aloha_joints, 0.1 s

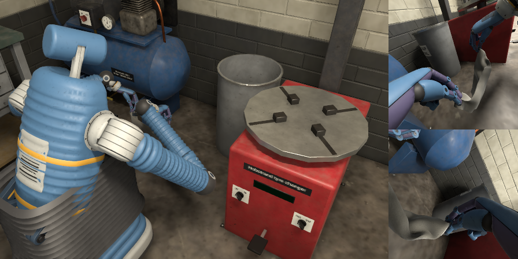R joints 62 21 -60 123 -7 -103 47, 670 1 432, 23 -23 -94, 97 14 20, 0, tips 11 38 143, 26 41 142, 7 48 145, -9 36 57. L joints 50 55 -30 113 86 -60 -1, 670 259 426, -24 -36 -90, -76 65 -5, 0, tips 11 -38 143, 21 -47 141, 5 -49 143, -9 -36 58. Torso joints 30. Camera -512 -952 1584, 66 43 -62, 54 -84 -1
[0.877, 0.968, -0.527, 1.974, 1.498, -1.051, -0.023, 0.00, 0.011, -0.038, 0.143, 0.021, -0.047, 0.141, 0.005, -0.049, 0.143, -0.009, -0.036, 0.058, 1.088, 0.363, -1.049, 2.149, -0.122, -1.789, 0.814, 0.00, 0.011, 0.038, 0.143, 0.026, 0.041, 0.142, 0.007, 0.048, 0.145, -0.009, 0.036, 0.057, 0.030]

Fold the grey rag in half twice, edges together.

[0.908, 0.917, -0.556, 1.939, 1.463, -1.061, -0.018, 0.00, 0.016, -0.037, 0.145, 0.023, -0.055, 0.141, 0.007, -0.056, 0.140, -0.009, -0.034, 0.064, 1.088, 0.363, -1.049, 2.149, -0.123, -1.790, 0.815, 0.00, 0.018, 0.080, 0.132, 0.016, 0.024, 0.131, 0.004, 0.023, 0.129, -0.009, 0.035, 0.058, 0.030]
